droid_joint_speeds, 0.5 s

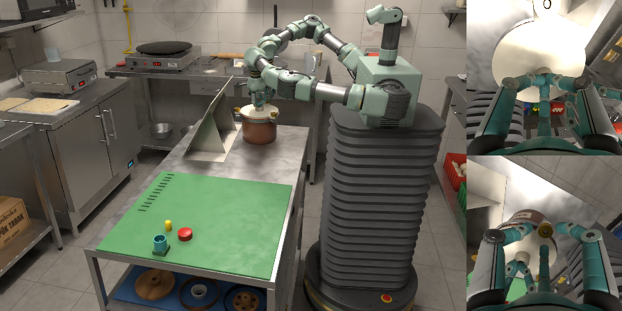R joints -53 136 52 102 -93 90 34, 486 -279 178, 0 0 -100, -97 25 0, 44, tips 0 -30 147, 26 15 147, -26 15 147. L joints 95 -12 -79 53 -122 111 -19, 525 -175 173, -4 -20 -98, 66 -74 12, 2, tips 0 11 143, 6 -3 141, -8 -4 143. Torso joints 379. Base. Camera 453 1496 779, 10 -88 -46, -99 -10 -3

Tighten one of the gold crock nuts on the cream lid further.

[-0.05, -0.01, -0.01, 0.03, -0.02, -0.06, 0.04, 0.76, 0.000, 0.011, -0.003, -0.013, -0.008, -0.005, 0.011, -0.006, -0.003, -0.01, 0.00, 0.00, 0.00, 0.00, 0.00, 0.00, 0.95, 0.000, 0.011, 0.006, 0.012, -0.007, 0.006, -0.014, -0.009, 0.009, 0.000, 0.000, 0.000, 0.000]
